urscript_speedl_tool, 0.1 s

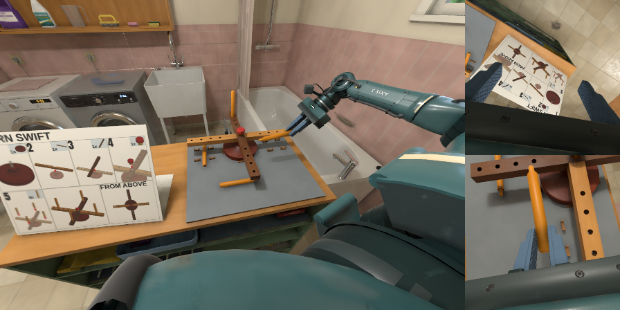R 225 341 495, -62 79 -5, -23 -11 97, 16. L -351 4 93, 0 100 0, -87 0 -49, 110. Base. Head -29 43. Camera 495, 0 69 73, 100 0 0

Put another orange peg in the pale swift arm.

speedl(in_tool([0.059, 0.052, -0.077, -0.21, -0.52, -0.43]), a=5) # right
rq_move(238) # right
speedl(in_tool([0.000, 0.000, 0.000, 0.00, 0.00, 0.00]), a=5) # left
rq_move(0) # left
set_base([0.000, 0.000, 0.00])
set_head([0.00, 0.00])
